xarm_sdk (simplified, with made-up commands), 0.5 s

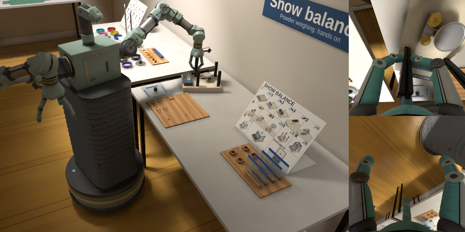R 338 -328 273, 0 0 -100, 0 100 0, 142, tips 0 -82 147, 71 41 147, -71 41 147. L 131 712 103, -3 1 -100, 99 14 -2, 17, tips 0 18 146, 15 -7 146, -14 -7 146. Base. Camera 1484 -651 1029, -62 54 -58, 64 76 2
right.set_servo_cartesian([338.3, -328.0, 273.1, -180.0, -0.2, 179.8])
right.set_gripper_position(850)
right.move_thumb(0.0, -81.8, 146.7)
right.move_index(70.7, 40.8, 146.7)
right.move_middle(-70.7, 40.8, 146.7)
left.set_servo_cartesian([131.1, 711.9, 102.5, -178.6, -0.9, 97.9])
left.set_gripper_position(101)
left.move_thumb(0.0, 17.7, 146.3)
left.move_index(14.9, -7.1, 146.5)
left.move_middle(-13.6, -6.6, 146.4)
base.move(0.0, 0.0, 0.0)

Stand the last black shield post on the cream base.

right.set_servo_cartesian([338.4, -328.0, 273.0, -180.0, -0.2, 179.8])
left.set_servo_cartesian([131.3, 712.0, 92.2, -178.5, -0.8, 97.9])
left.set_gripper_position(11)
left.move_thumb(0.0, 8.5, 142.1)
left.move_index(6.6, 0.4, 141.5)
left.move_middle(-4.6, 0.4, 141.3)
base.move(-0.1, 0.0, 0.0)
